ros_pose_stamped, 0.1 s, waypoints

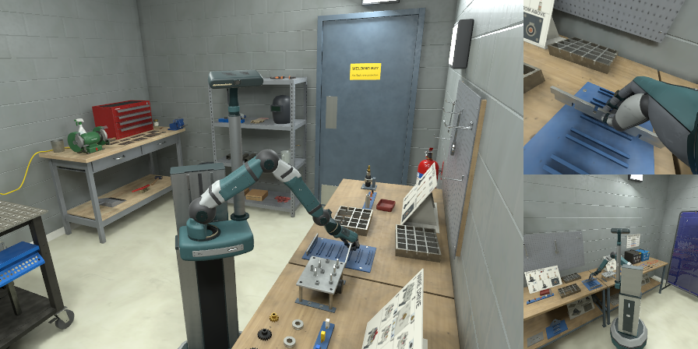R 93 664 49, -36 27 -89, 60 80 0, 1, tips 15 40 123, 21 56 125, 4 56 125. Base. Camera 1415 -31 900, -93 20 -32, 22 98 -3
pose: {position: {x: 0.0928, y: 0.6642, z: 0.0493}, orientation: {x: -0.308, y: -0.922, z: -0.074, w: 0.222}}
gripper: {position: 0.0009}
thumb: {thumb_x: 0.0151, thumb_y: 0.0400, thumb_z: 0.1232}
index: {index_x: 0.0210, index_y: 0.0556, index_z: 0.1249}
middle: {middle_x: 0.0037, middle_y: 0.0562, middle_z: 0.1245}
base: {forward: 0.0000, left: 0.0000, turn_left: 0.000}

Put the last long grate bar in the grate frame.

pose: {position: {x: 0.0865, y: 0.6672, z: 0.0865}, orientation: {x: -0.309, y: -0.921, z: -0.074, w: 0.223}}
gripper: {position: 0.0000}
thumb: {thumb_x: 0.0172, thumb_y: 0.0560, thumb_z: 0.1166}
index: {index_x: 0.0203, index_y: 0.0446, index_z: 0.1205}
middle: {middle_x: 0.0041, middle_y: 0.0509, middle_z: 0.1220}
